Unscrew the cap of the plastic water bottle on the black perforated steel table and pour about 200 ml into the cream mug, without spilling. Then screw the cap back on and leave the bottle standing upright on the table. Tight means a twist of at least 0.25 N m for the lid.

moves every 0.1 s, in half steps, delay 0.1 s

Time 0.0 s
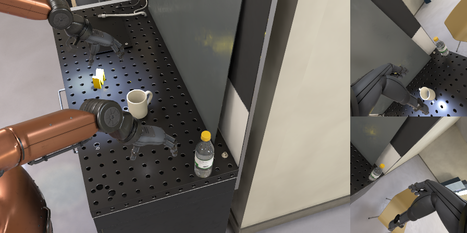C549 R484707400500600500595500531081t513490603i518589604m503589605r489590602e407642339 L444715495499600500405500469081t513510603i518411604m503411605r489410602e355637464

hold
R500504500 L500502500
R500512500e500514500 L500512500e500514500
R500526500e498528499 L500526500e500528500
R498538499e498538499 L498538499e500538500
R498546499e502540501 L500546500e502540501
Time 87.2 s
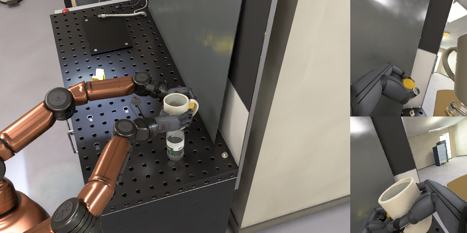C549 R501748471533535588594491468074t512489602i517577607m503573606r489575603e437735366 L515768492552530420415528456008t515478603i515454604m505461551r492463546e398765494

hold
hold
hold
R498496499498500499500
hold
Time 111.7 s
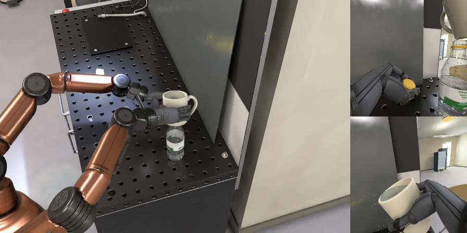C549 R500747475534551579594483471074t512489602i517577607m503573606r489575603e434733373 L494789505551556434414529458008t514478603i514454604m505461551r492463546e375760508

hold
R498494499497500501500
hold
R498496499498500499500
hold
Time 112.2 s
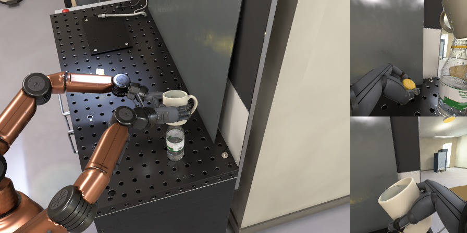C549 R500747475534553578594482471074t512489602i517577607m503573606r489575603e434733374 L494789505551556434414529458008t514478603i514454604m505461551r492463546e375760508

R496496498
hold
hold
hold
hold
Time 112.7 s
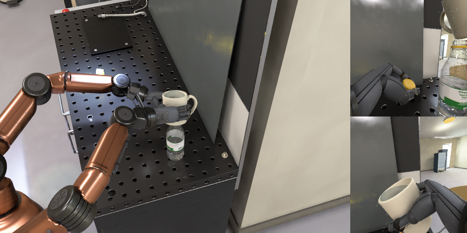C549 R500747475534553578594482471074t512489602i517577607m503573606r489575603e434733374 L494789505551556434414529458008t514478603i514454604m505461551r492463546e375760508

R498496499498500499500
hold
R497496501497500501500
R498496499497500501500
R498494499
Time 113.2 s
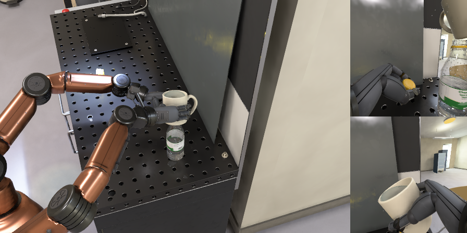C549 R500747475534554577594482472074t512489602i517577607m503573606r489575603e434733374 L494789505551556434414529458008t514478603i514454604m505461551r492463546e375760508

R498494499498500499500
hold
R498496499498500499500
hold
hold
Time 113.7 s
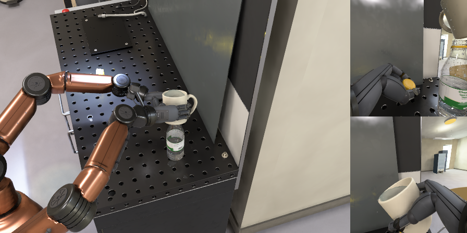C549 R500747476534555576594481472074t512489602i517577607m503573606r489575603e433733375 L494789505551556434414529458008t514478603i514454604m505461551r492463546e375760508

hold
R498498495504500502500
R499498493506500500500
R499496493509500499500
R498498495510500502500
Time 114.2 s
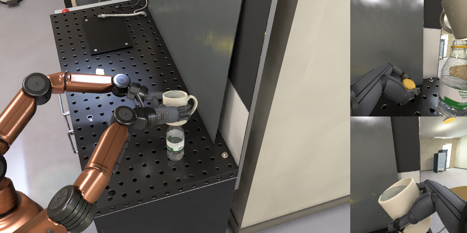C549 R500747475534553578594482471074t512489602i517577607m503573606r489575603e434733374 L494789505551556434414529458008t514478603i514454604m505461551r492463546e375760508

R499498493510500502500 Lt499472488
R499498493508500501500
hold
hold
hold
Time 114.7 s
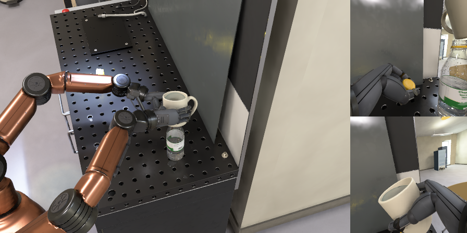C549 R500747474533548581594485470074t512489602i517577607m503573606r489575603e435733371 L494789505551556434414529458008t513478603i514454604m505461551r492463546e375760508

hold
hold
hold
hold
hold
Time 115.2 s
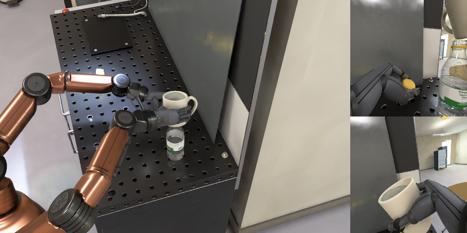C549 R500748474533548581594485470074t512489602i517577607m503573606r489575603e435733371 L494789505551556434414529458008t513478603i514454604m505461551r492463546e375760508

hold
hold
hold
hold
hold
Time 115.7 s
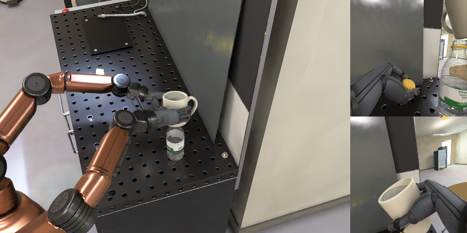C549 R500748474533548581594485470074t512489602i517577607m503573606r489575603e435733371 L494789505551556434414529458008t513478603i514454604m505461551r492463546e375760508

hold
hold
hold
hold
hold
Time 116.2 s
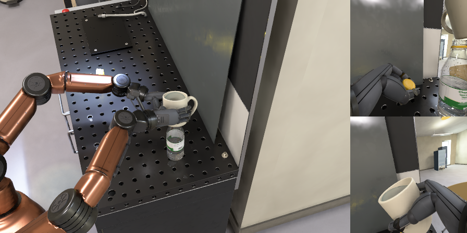C549 R500748474533548581594485470074t512489602i517577607m503573606r489575603e435733371 L494789505551556434414529458008t513478603i514454604m505461551r492463546e375760508

hold
R498496499496500498500
R497494501494500500500
R497494503492500499500
R496494505492500499500
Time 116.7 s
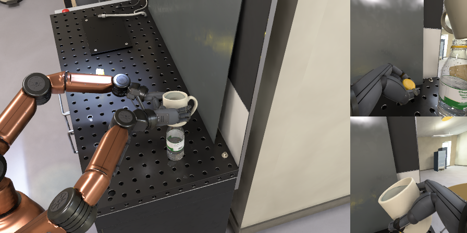C549 R500747474534550579594483471074t512489602i517577607m503573606r489575603e434733372 L494789505551556434414529458008t513478603i514454604m505461551r492463546e375760508

R496494505491500501500
R497494503491500501500
R497494503492500499500
R497496503492500499500
hold
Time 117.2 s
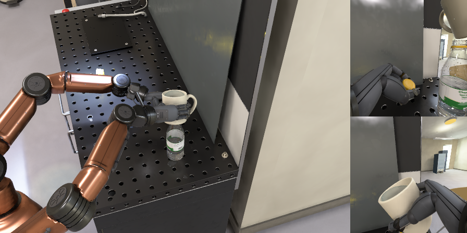C549 R499747476534556575594480472074t512489602i517577607m503573606r489575603e433733375 L494789505551556434414529458008t513478603i514454604m505461551r492463546e375760508

R498496499496500498500
hold
R497494501498500499500
R497496501497500501500
hold
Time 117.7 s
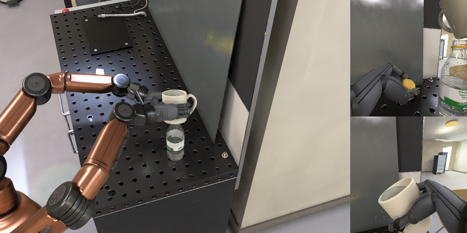C549 R499747476534558574594479473074t512489602i517577607m503573606r489575603e433733376 L494789505551556434414529458008t513478603i514454604m505461551r492463546e375760508

R499494497498500499500
R498494499496500498500
hold
hold
R498496499497500501500
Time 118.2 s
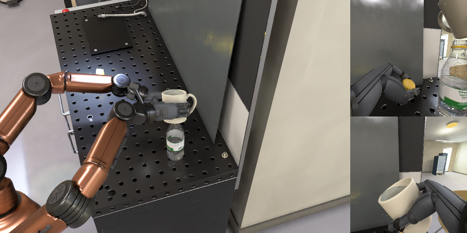C549 R499747477535560572594478473073t512489602i517577607m503573606r489575603e432733377 L493789505551556434414529458008t513478603i514454604m505461551r492463546e375760508

hold
R498496499498500499500
R498494499498500499500
R498494499498500499500
Lt501472488
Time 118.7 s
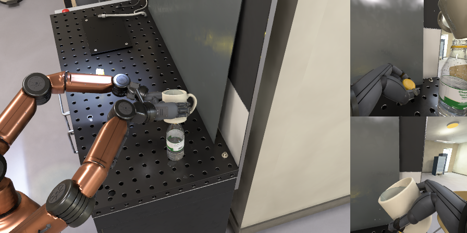C549 R500747477535561571594478474073t512489602i517577607m503573606r489575603e432733378 L494789505551556434414529458008t513478603i514454604m505461551r492463546e375760508

hold
hold
hold
R496496498498500499500
hold
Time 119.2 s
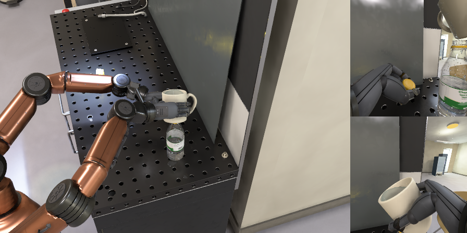C549 R499747477535561571594477474073t512489602i517577607m503573606r489575603e432733378 L494789505551556434414529458008t514478603i514454604m505461551r492463546e375760508

R497496501497500501500
R497496501497500501500
hold
R498496499498500499500
R498496499496500498500
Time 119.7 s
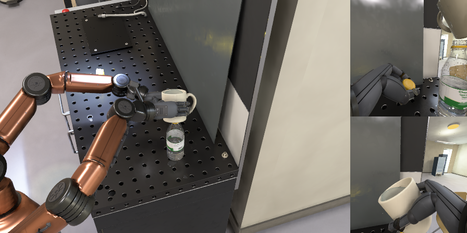C549 R499747477535563570594477474073t512489602i517577607m503573606r489575603e432733379 L494789505551556434414529458008t514478603i514454604m505461551r492463546e375760508

R498496499
R498496499497500501500
hold
R498496499498500499500
R498496499498500499500
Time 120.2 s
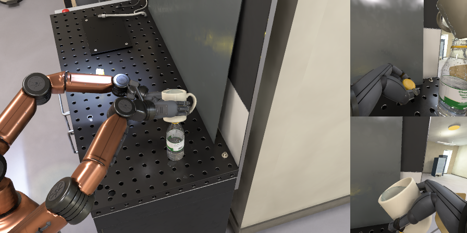C549 R499747477535564568594476475073t512489602i517577607m503573606r489575603e431733380 L494789505551556434414529458008t514478603i514454604m505461551r492463546e375760508

R498496499498500499500
R498496499498500499500
R498496499497500501500
R497494501497500501500
hold
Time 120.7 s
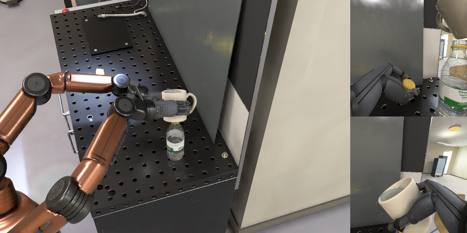C549 R499747478535566567594476475073t512489602i517577607m503573606r489575603e431733381 L494789505551556434414529458008t514478603i514454604m505461551r492463546e375760508

hold
hold
hold
R498496495503500499500
R499496493506500500500
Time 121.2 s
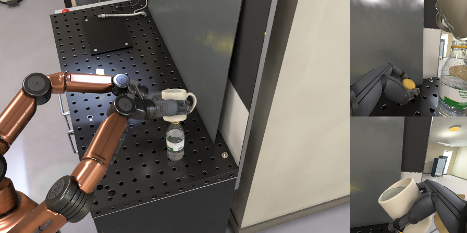C549 R499747478535566567594476475073t512489602i517577607m503573606r489575603e431733381 L494789505551556434414529458008t514478603i514454604m505461551r492463546e375760508

R499498493508500501500
R498498495508500501500
R499496493506500500500
R499496493506500500500
hold
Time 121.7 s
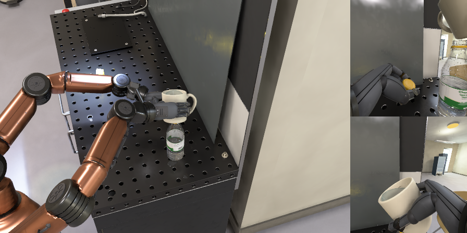C549 R499747477534561571594478474073t512489602i517577607m503573606r489575603e432733378 L494789505551556434414529458008t514478603i514454604m505461551r492463546e375760508

hold
hold
hold
hold
hold
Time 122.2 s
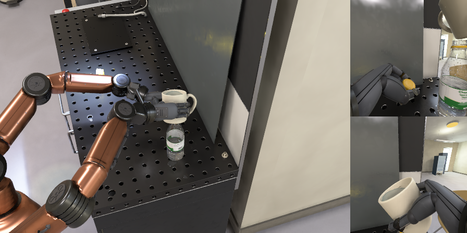C549 R499747476534560572594478473073t512489602i517577607m503573606r489575603e432733377 L494789505551556434414529458008t514478603i514454604m505461551r492463546e375760508

hold
hold
hold
hold
hold
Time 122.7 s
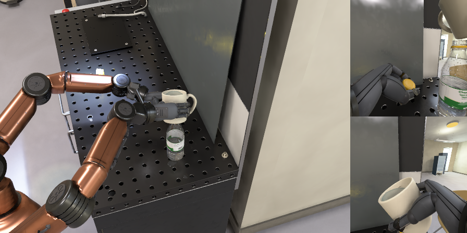C549 R499747476534560572594478473073t512489602i517577607m503573606r489575603e432733377 L494789505551556434414529458008t514478603i514454604m505461551r492463546e375760508

hold
hold
hold
hold
hold
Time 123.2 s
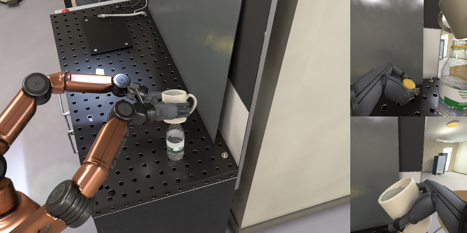C549 R499747476534560572594478473073t512489602i517577607m503573606r489575603e432733377 L494789505551556434414529458008t514478603i514454604m505461551r492463546e375760508

Lt502472488i503518492
hold
hold
hold
R498496499498500499500
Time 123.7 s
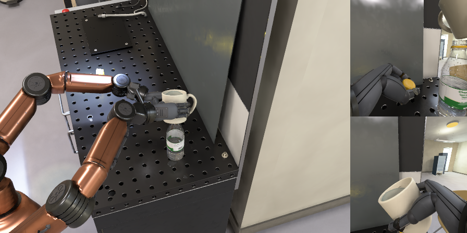C549 R499747476534560572594478473073t512489602i517577607m503573606r489575603e432733377 L494789505551556434414529458008t515478603i514453605m505461551r492463546e375760508

R497496501496500498500
R497496503494500500500
R498494506492500499500
R498494506492500499500
R497496503492500499500
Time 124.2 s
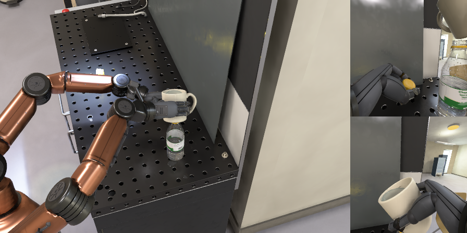C549 R499747478535563569594476475073t512489602i517577607m503573606r489575603e432733379 L494789505551556434414529458008t515478603i514453605m505461551r492463546e375760508

R497496501494500500500
R497496503494500500500
hold
R499496502496500500500
hold
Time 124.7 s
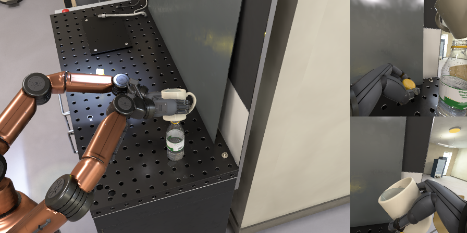C549 R499747478535567565594474476073t512489602i517577607m503573606r489575603e431733382 L493789505551556434414529458008t515478603i514453605m505461551r492463546e375760508

R498496499
R496496498498500499500
hold
R498494499498500499500
hold
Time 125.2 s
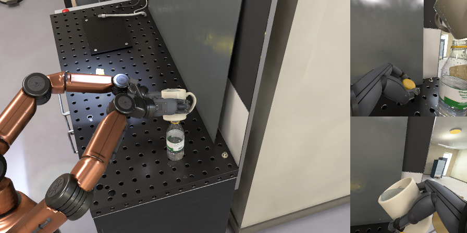C549 R499747479535568564594474476073t512489602i517577607m503573606r489575603e430734383 L494789505551556434414529458008t515478603i514453605m505461551r492463546e375760508

R498496499497500501500
Lt500472489i504519491
R497496501498500499500
R498496499498500499500
R498496499
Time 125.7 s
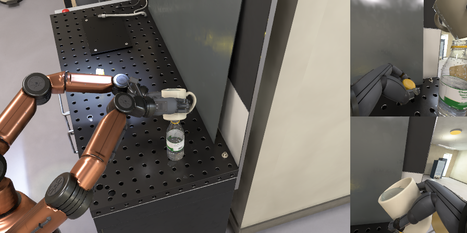C549 R499747479535569563594473477073t512489602i517577607m503573606r489575603e430734384 L494789505551556434414529458008t514478603i514453604m505461551r492463546e375760508

R498496499498500499500
hold
R498496499497500501500
R498496499497500501500
hold
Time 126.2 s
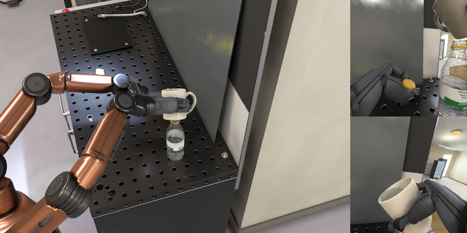C549 R499747479535570562594473477073t512489602i517577607m503573606r489575603e430734385 L494789505551556434414529458008t514478603i514453604m505461551r492463546e375760508

R498496499498500499500
R498496499
R497496501498500499500
hold
R498496499498500499500
